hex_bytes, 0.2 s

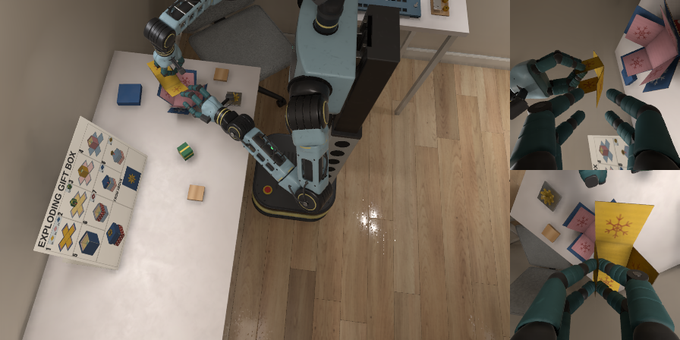R -257 1075 797, -5 97 22, -77 10 -63, 0, tips 19 -3 130, 19 8 131, -19 6 130, -19 -6 130. L -194 1093 692, -79 15 59, 4 98 -19, 29, tips 18 23 131, 19 -23 131, -19 -22 131, -19 23 131. Base. Camera 2118, 2 93 37, 100 -2 0

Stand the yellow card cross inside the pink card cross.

800800800800800800FFF8008008008008008008008008008008008007F980189673580D84BCD78007DC8008008278008008158008007D9800800800800
